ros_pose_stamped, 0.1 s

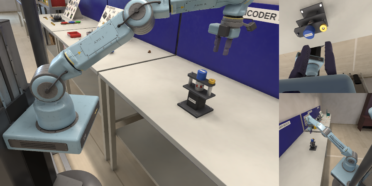R 699 83 282, 0 -1 -100, 56 -83 1, 33. Base. Camera 424 -626 497, -4 86 -50, 100 6 3
pose: {position: {x: 0.6991, y: 0.0832, z: 0.2821}, orientation: {x: 0.956, y: 0.294, z: 0.000, w: 0.005}}
gripper: {position: 0.0327}
base: {forward: 0.0000, left: 0.0000, turn_left: 0.000}

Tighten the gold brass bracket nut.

pose: {position: {x: 0.7021, y: 0.0855, z: 0.2889}, orientation: {x: 0.948, y: 0.319, z: -0.002, w: 0.002}}
gripper: {position: 0.0322}
